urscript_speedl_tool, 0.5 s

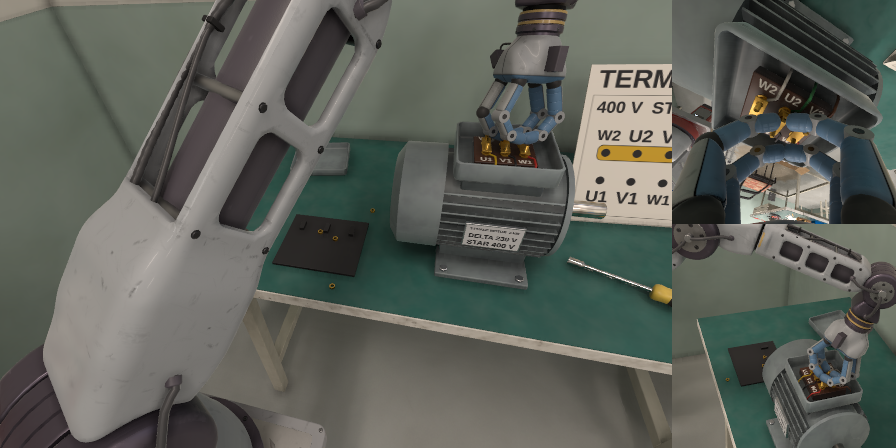R 257 304 492, -11 93 -34, 96 19 22, 5, tips 19 -10 131, 18 10 130, -18 6 130, -18 -6 130. Base. Camera 535, -5 68 73, 100 7 0

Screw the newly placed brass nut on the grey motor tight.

speedl(in_tool([0.000, 0.000, 0.001, 0.00, 0.00, 0.00]), a=5)
rq_move(225)
set_thumb([0.000, -0.015, 0.004])
set_index([0.000, 0.023, 0.006])
set_middle([0.000, 0.018, 0.004])
set_ring([0.000, -0.017, 0.004])
set_base([0.000, 0.000, 0.000])
